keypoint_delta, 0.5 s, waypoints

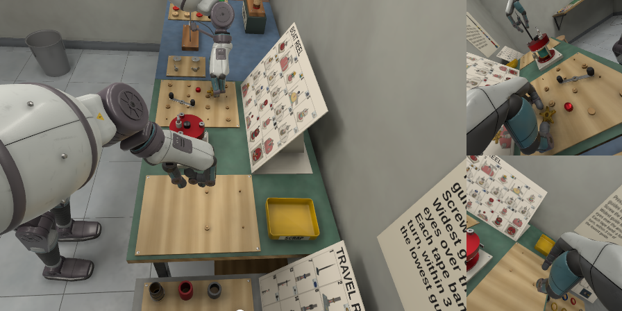R -46 560 366, 0 100 0, 100 0 7, 11, tips 22 36 153, 23 80 155, 9 55 92. L -5 719 880, 0 100 0, -11 0 99, 19, tips 24 -31 133, 26 -86 135, 9 -54 93. Base. Camera 728, 6 78 62, 100 -8 0

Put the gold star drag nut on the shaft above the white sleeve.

R500500500495500500504500500t499500500i500500500m500501500 L500511499500500496499500505t500499500i500501500m500500500 B500500500
